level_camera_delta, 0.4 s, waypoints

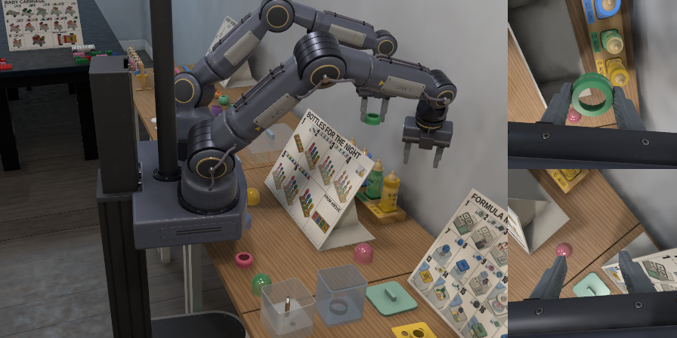R 441 629 1251, 8 96 28, 97 0 -26, 62. L 373 634 1539, -1 100 0, 100 1 4, 47. Base. Camera 954, 1 47 88, 100 -3 0

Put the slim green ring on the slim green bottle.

R500500500 L535548527500438499494 B500500500
